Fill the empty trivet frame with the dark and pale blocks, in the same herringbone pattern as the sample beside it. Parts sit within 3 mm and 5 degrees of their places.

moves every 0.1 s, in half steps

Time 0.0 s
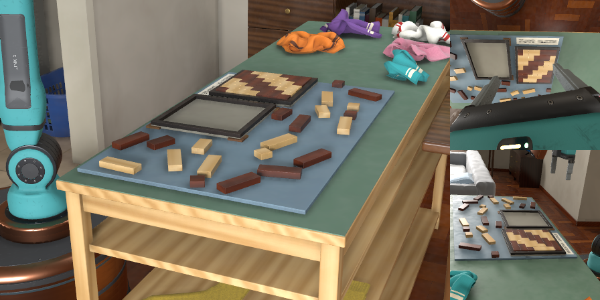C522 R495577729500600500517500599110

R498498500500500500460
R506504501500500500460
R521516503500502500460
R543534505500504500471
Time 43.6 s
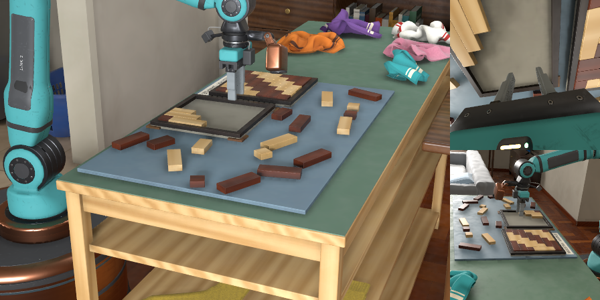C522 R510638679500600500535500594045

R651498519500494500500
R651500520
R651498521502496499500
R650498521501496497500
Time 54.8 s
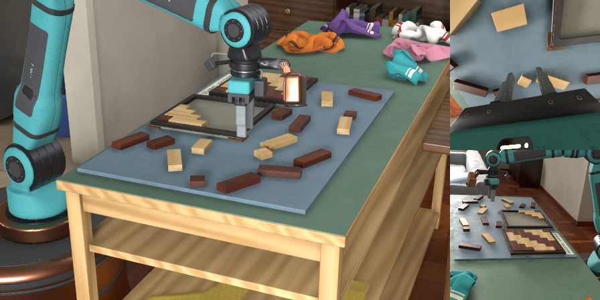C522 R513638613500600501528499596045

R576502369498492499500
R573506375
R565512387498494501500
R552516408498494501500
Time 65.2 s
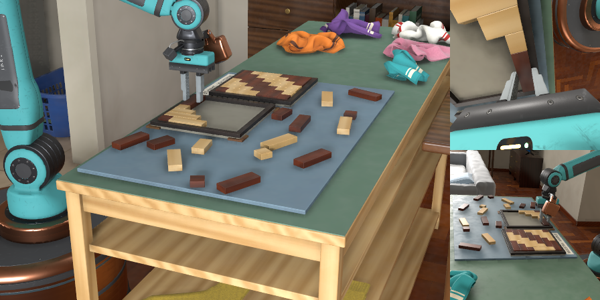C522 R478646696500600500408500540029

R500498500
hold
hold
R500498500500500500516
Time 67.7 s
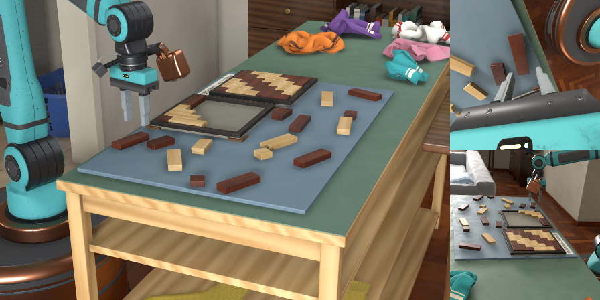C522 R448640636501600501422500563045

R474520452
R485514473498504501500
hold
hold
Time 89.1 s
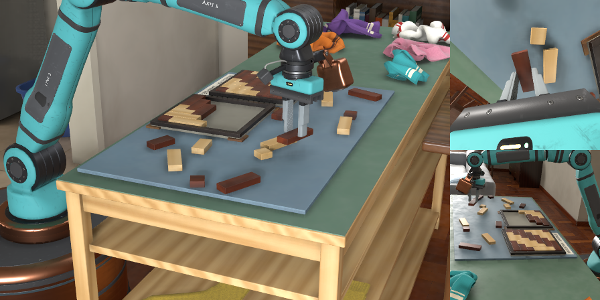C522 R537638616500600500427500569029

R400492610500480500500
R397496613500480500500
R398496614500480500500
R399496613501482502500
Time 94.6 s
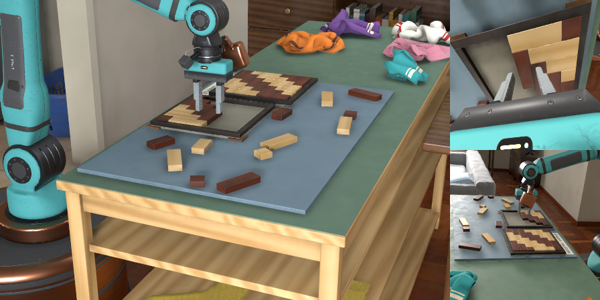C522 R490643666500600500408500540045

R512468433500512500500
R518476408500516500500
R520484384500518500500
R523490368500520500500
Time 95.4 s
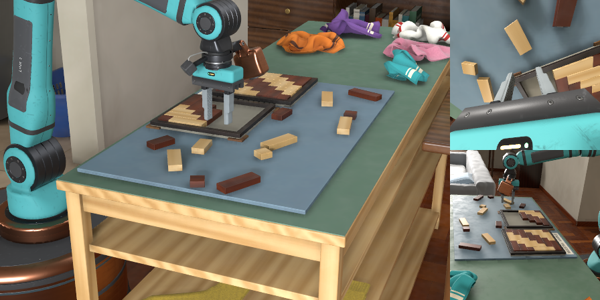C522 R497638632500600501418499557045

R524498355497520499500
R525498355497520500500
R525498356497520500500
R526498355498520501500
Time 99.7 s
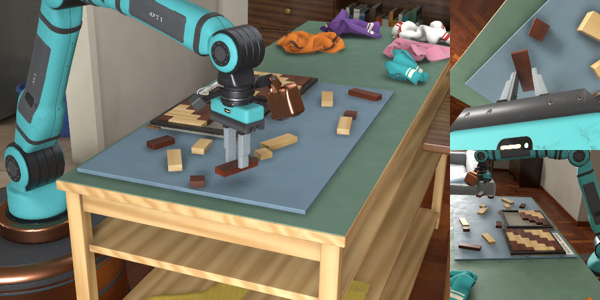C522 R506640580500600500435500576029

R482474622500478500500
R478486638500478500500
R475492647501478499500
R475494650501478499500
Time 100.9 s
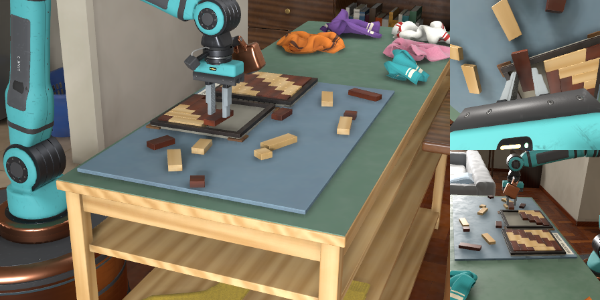C522 R496638647500600499412500547029

R486512595502480499500
R488514569502484499500
R491512542
hold
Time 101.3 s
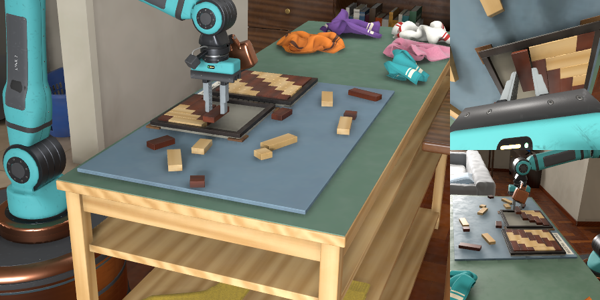C522 R494641657500600500408500540029

hold
hold
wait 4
R500504500
R500510500
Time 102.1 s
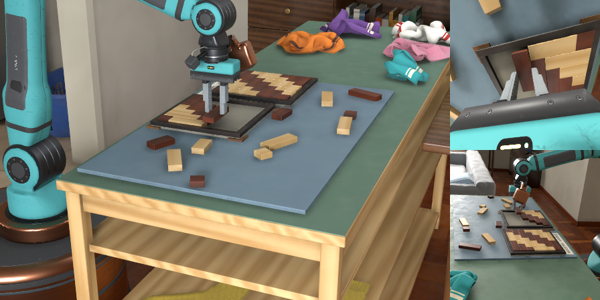C522 R494641658500600500408500540029

R500518500
R500522500
R495518498
R490512498
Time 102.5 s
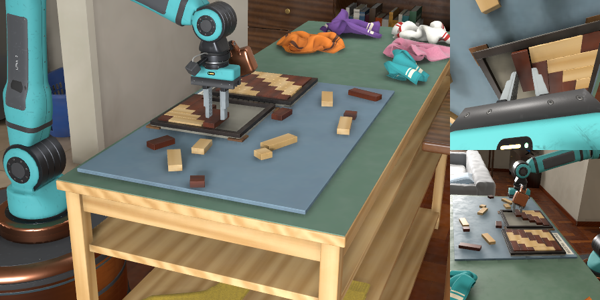C522 R494645657500600500408500540029

R488504499
hold
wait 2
R498498501
hold
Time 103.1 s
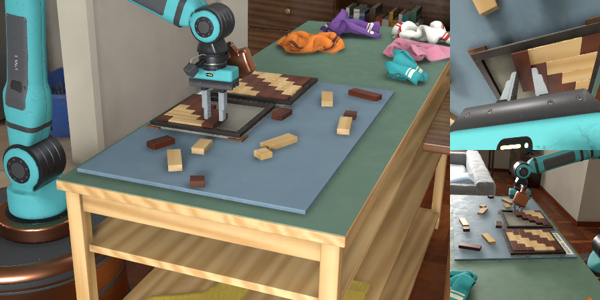C522 R494645657501600500408501540029

R501498502
hold
hold
R498498501
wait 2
R498498501
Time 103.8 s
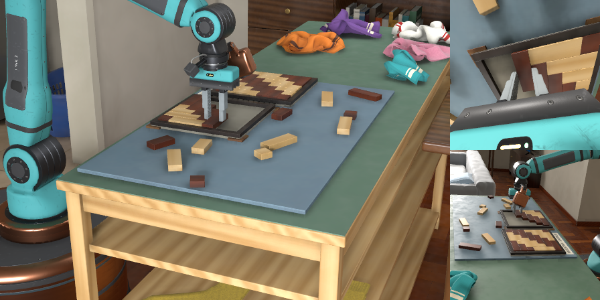C522 R494645657500600500408500540029

hold
hold
R498498501500500500516
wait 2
R498498501
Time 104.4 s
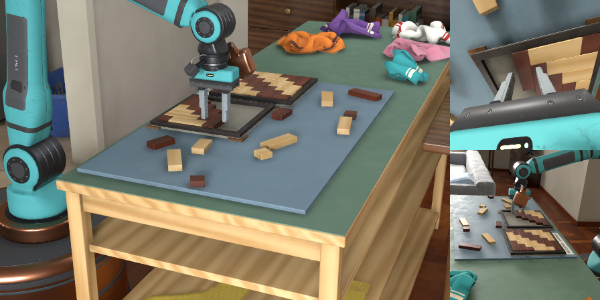C522 R494645657500600500408500540045

R498492501
R498480501
R491470495498502501500
R481462486498508501500
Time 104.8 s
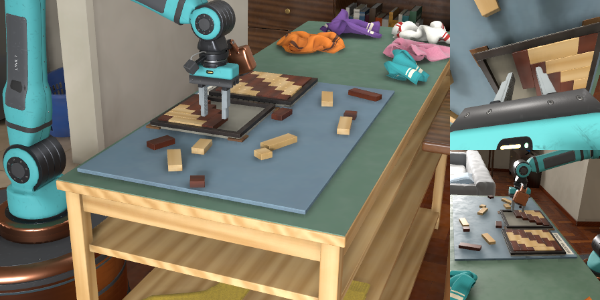C522 R493643657500600500408500540045

R465464470500516500500
R448470453500522500500
R433478437500528500500
R419488427500530500500
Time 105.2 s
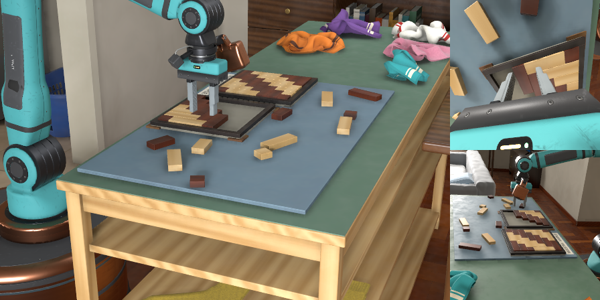C522 R486639649500600500414500551045

R413494418500530500500
R408500416500530500500
R410506418498530501500
R418512427498530501500
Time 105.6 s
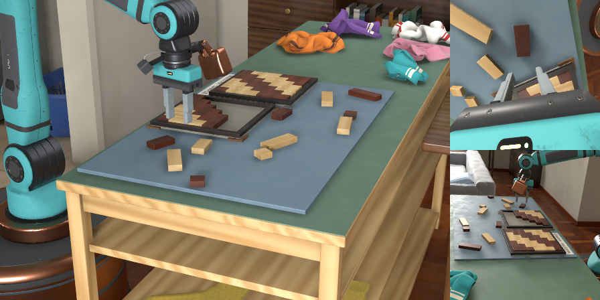C522 R472639636500600501423500564045

R432516439498528501500
R449520454499524501500
R467520471499516501500
R480514486
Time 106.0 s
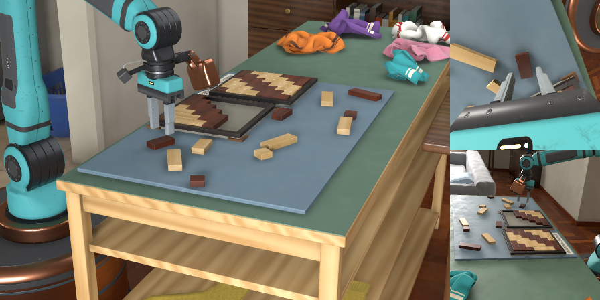C522 R464642629500600501432499573045

hold
hold
hold
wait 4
R499508501500502500500
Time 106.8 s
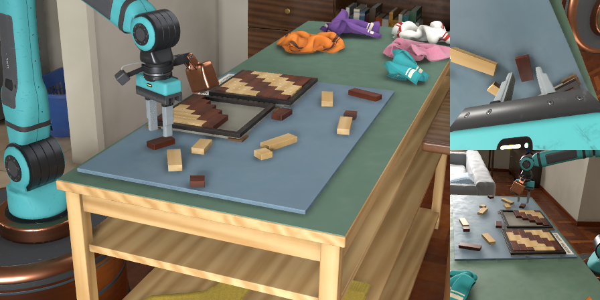C522 R463643628500600500433500574045

R499520501
R499528501
R499526501500502500500
R497518503
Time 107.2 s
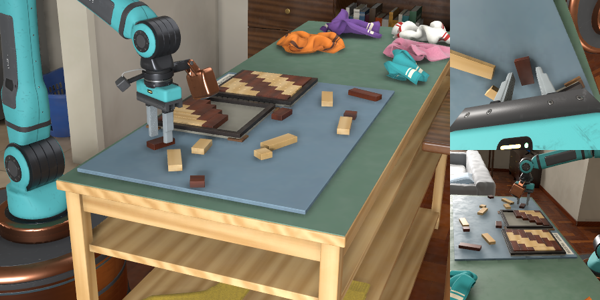C522 R463647628500600500433499575045

hold
hold
R499498501
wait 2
R499496501499500499460
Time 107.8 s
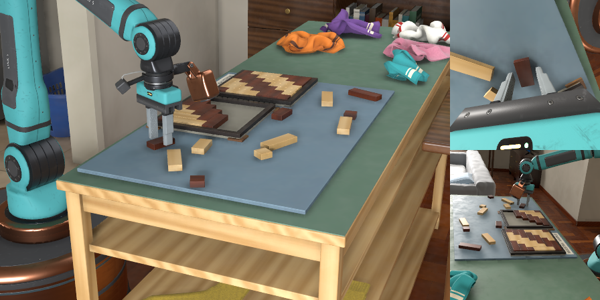C522 R463648628500600500434499575045

R499496501499500499460
R499496501499500499461
R499498501500500500500
hold
hold
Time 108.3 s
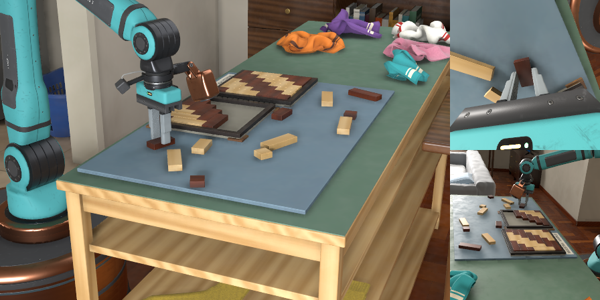C522 R463648628500600500434500575029

hold
R499484501
R500470503
R512452511500494500500
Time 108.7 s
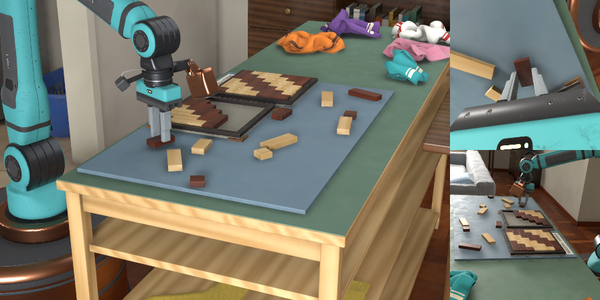C522 R463645628500600500434500575029

R527446521500488500500
R550452534500480500500
R570462546500474500500
R587476557500470500500
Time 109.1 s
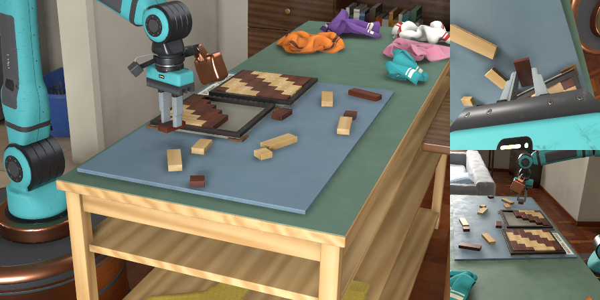C522 R471639633500600500426500567029

R599486563500470500500
R606496570502470499500
R606500569502470499500
R599506564502468499500
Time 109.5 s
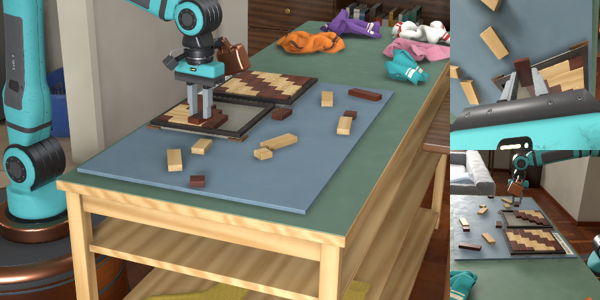C522 R488638643499600500416499554029

R587510557502470499500
R568514545501474497500
R549514535501480497500
R529510521499486498500
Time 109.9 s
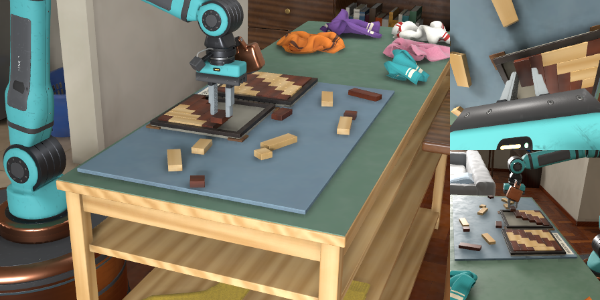C522 R498640650500600500409500542029

hold
hold
hold
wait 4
R498504501500502500500
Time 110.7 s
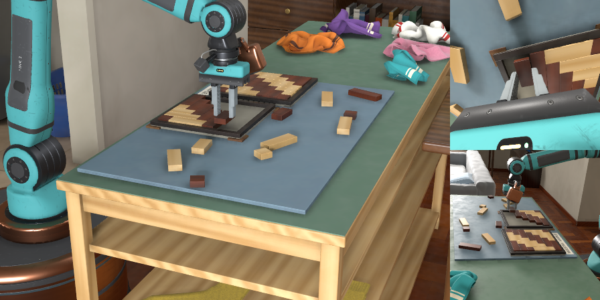C522 R500641651500600500408500540029

R498512501
R498520501
R498522501
R495516498
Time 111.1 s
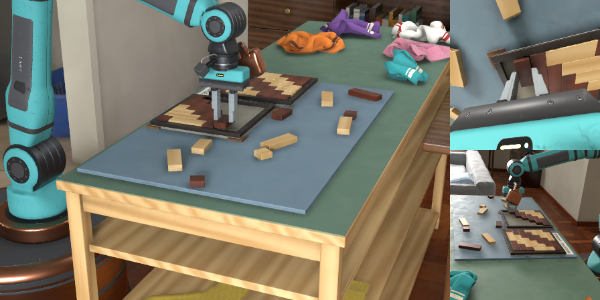C522 R500644651500600500409500540029

R490510498
R488504499
R491500500
hold
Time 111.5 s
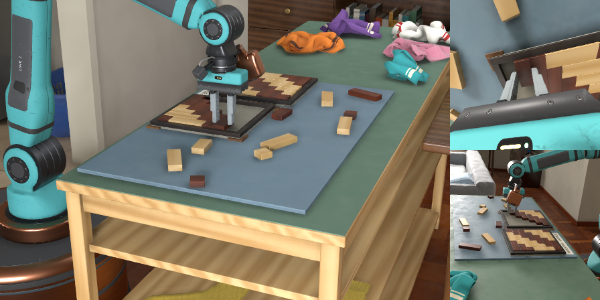C522 R499645651501600500409501540029

hold
R496498502
R498498501
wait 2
R498498501500500500516
hold
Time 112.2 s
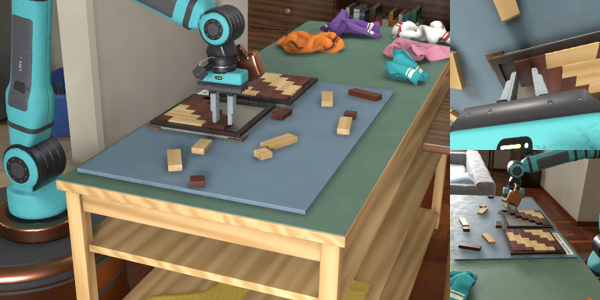C522 R499645651500600500409500540032

hold
hold
R499492503
R499480503
R497470493500506500500
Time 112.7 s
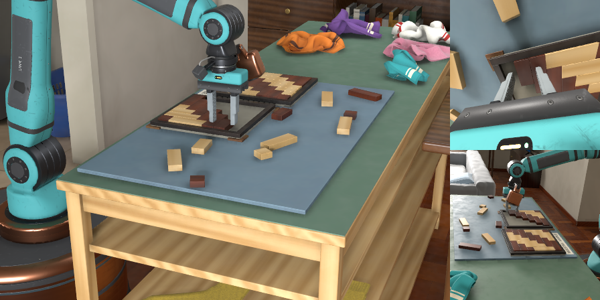C522 R499645651500600500409500540045

R494462476500514500500
R491464451500526500500
R487470426500536500500
R482480404500544500500
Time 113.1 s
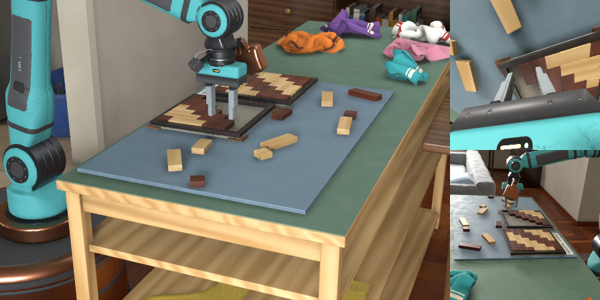C522 R498639645500600500414500550045

R480488387500548500500
R479492375498550501500
R477496369498550501500
R475498367499550501500
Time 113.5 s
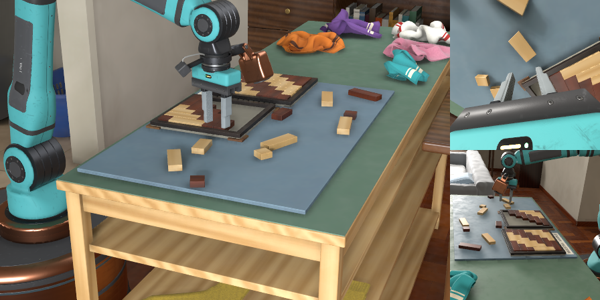C522 R495638629500600501427500569045

R475498366499550501500
R475498366497550500500
R476496368497550500500
R477498369498550499500
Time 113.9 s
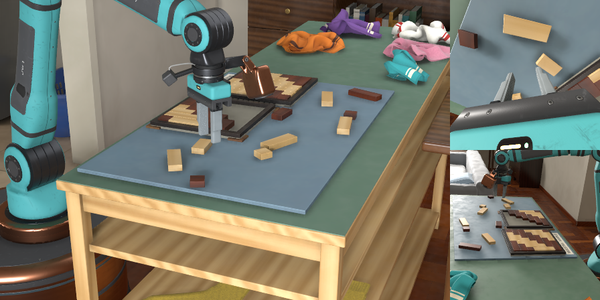C522 R491638605500600501452499588045

R476500368498550499500
R479506374498550499500
R479512385497550501500
R482516407498546501500
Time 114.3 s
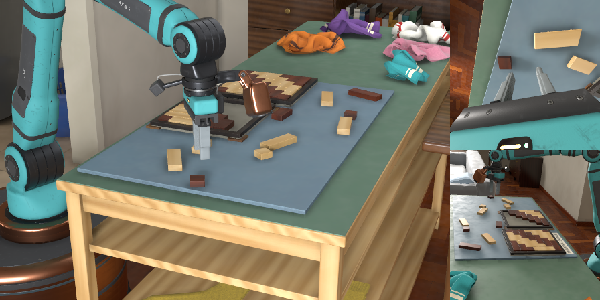C522 R488639585500600501478500597045

R485520429500538502500
R491518454498528500500
hold
R497504492
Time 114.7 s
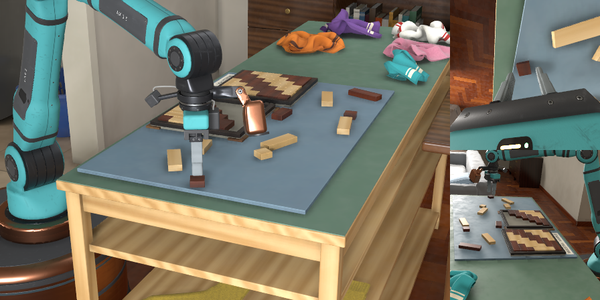C522 R486642575500600500496500600045

hold
R498498502500500500500
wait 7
R500496502
hold
hold
R498508504
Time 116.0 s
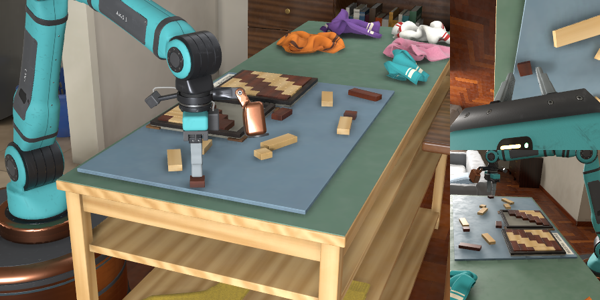C522 R487643575500600500497500600045

R498520504
R498528504
R500526504
R500516502
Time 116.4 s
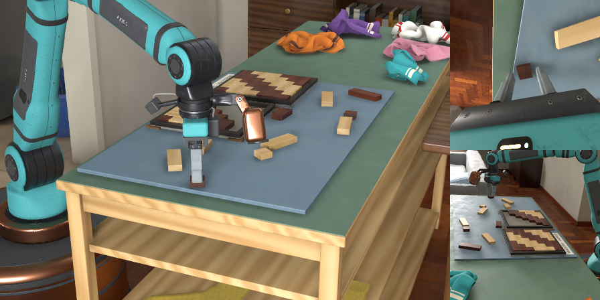C522 R486646575500600500497500600045

hold
R498500502
hold
hold
hold
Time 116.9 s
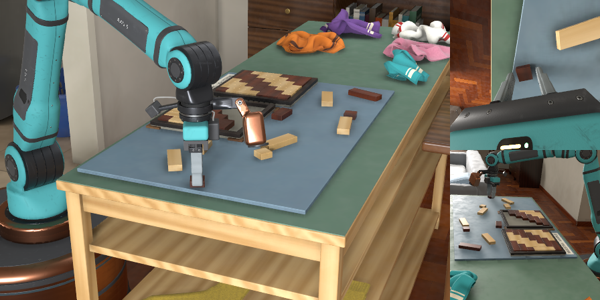C522 R486648575500600500497500600045

R498496502500500500460
R498496502500500500460
R498496502500500500461
hold
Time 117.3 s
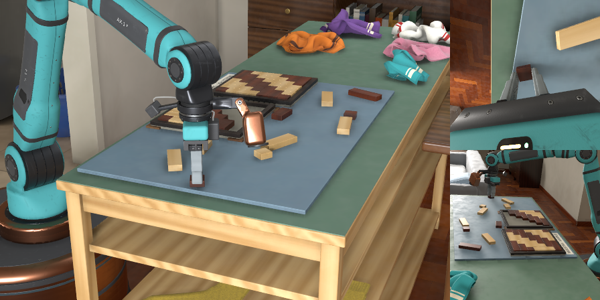C522 R486648575500600500497500600029

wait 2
R500484502
R500468504
R503452518500504500500
R509446538500508500500
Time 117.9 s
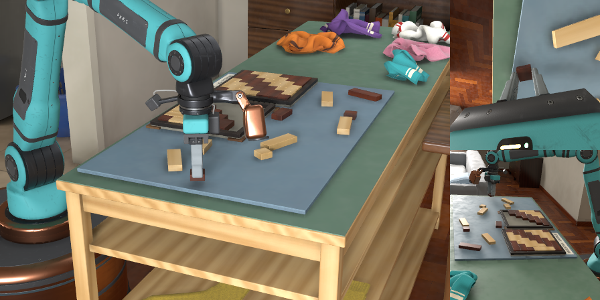C522 R487643576500600500497500600029

R516450569500514500500
R522460594500518500500
R528474618500522500500
R533486631500524500500
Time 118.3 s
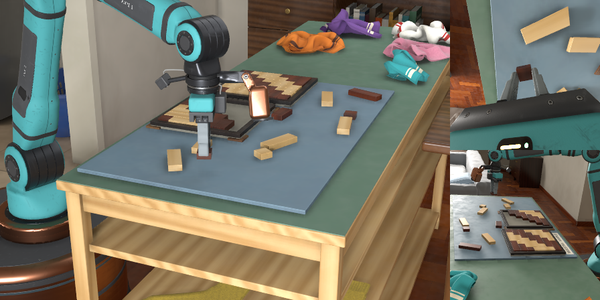C522 R490638590500600500507500600029

R536494640500524500500
R537496643500522500500
R536496645500522498500
R535496644500522498500
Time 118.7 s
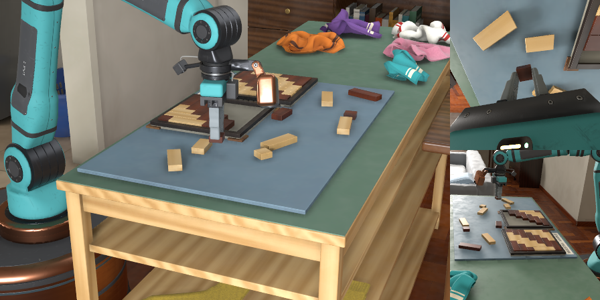C522 R496637612500600499520501598029

R535498644502522498500
R536500644502522500500
R533506632502522500500
R529508617500522500500
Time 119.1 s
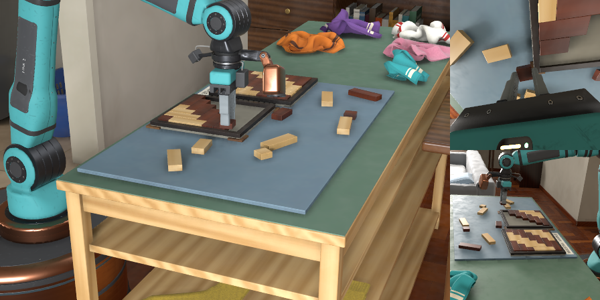C522 R502638634500600500532500595029

R520512590500520500500
R515514567502516499500
R509512539502510499500
hold
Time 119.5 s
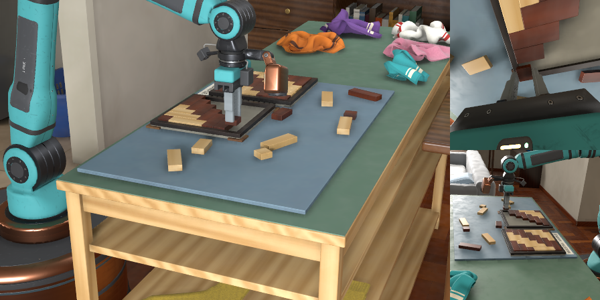C522 R505641644500600500539500592029

hold
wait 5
R499504503
R499510503
R499512503
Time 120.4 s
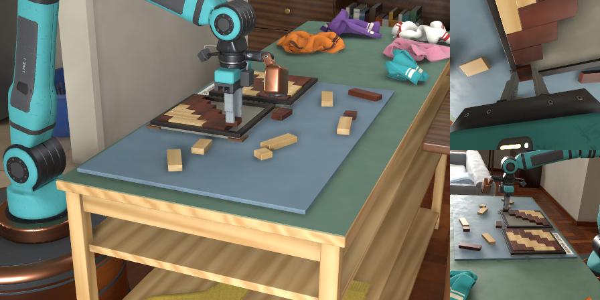C522 R505641645500600500540500592029

R498510501
R494506502
R491502504
hold
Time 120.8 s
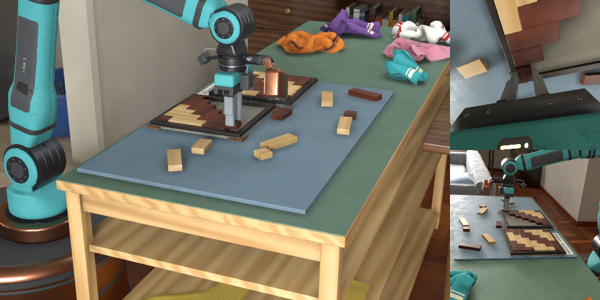C522 R505643645500600500540500592029

hold
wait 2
R499498503
R499502503
R499506503
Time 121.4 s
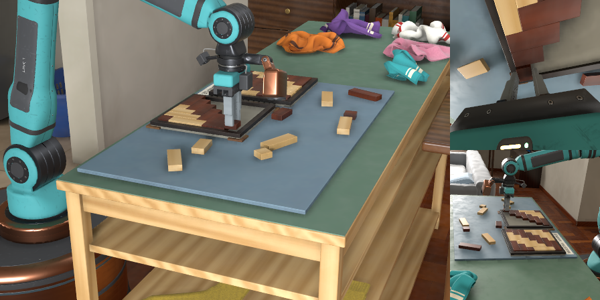C522 R504643645500600500540500592029

R498512501
R500514500
R498512496
R498508494
